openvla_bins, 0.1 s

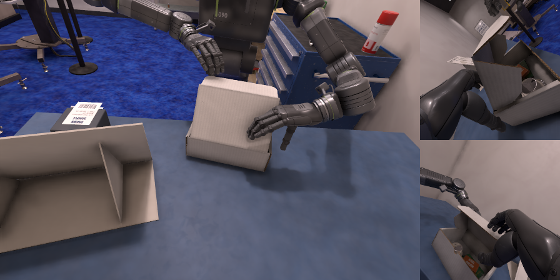R 16 -210 668, 35 93 13, 33 1 -94, 57, tips 15 11 124, 21 83 125, 5 83 125, -12 84 121, -27 85 109. L 159 -3 593, -45 74 50, 89 37 24, 94, tips 15 8 124, 21 -101 125, 4 -101 126, -13 -101 121, -28 -101 104. Base. Camera 503, 8 -72 -69

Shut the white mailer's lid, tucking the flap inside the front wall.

143 134 131 128 128 128 151 128 128 128 128 128 128 128 128 128 128 128 128 128 128 128 128 128 128 128 128 128 245 128 128 128 129 129 128 128 128 128 128 128 128 128 128 128 128 128 128
